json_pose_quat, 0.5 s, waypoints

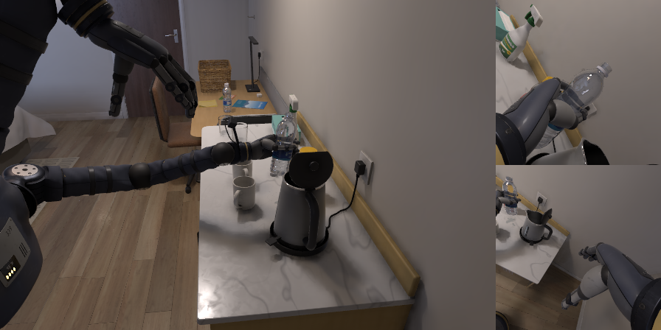R 520 -122 522, 0 0 -100, 100 0 0, 96, tips 15 -12 123, 21 106 124, 4 106 125, -13 107 122, -28 104 102. L 860 276 244, 87 -50 0, -50 -87 0, 14, tips 20 -36 123, 20 -73 124, 0 -57 128, -13 -59 120, -28 -67 109. Camera 615 -645 697, 10 87 -48, 99 -11 0
{"right": {"position": [0.520, -0.122, 0.522], "rotation": [0.000, -0.707, -0.707, 0.001], "gripper": 0.096, "thumb": [0.015, -0.012, 0.123], "index": [0.021, 0.106, 0.124], "middle": [0.004, 0.106, 0.125], "ring": [-0.013, 0.107, 0.122], "little": [-0.028, 0.104, 0.102]}, "left": {"position": [0.860, 0.276, 0.244], "rotation": [0.182, 0.683, -0.181, 0.684], "gripper": 0.014, "thumb": [0.020, -0.036, 0.123], "index": [0.020, -0.073, 0.124], "middle": [0.000, -0.057, 0.128], "ring": [-0.013, -0.059, 0.120], "little": [-0.028, -0.067, 0.109]}}

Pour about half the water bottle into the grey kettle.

{"right": {"position": [0.519, -0.122, 0.522], "rotation": [0.000, -0.707, -0.707, 0.000]}, "left": {"position": [0.859, 0.276, 0.246], "rotation": [0.181, 0.684, -0.182, 0.683], "gripper": 0.000, "thumb": [0.019, -0.063, 0.112], "index": [0.021, -0.070, 0.124], "middle": [0.005, -0.038, 0.120], "ring": [-0.012, -0.058, 0.119], "little": [-0.027, -0.065, 0.109]}}
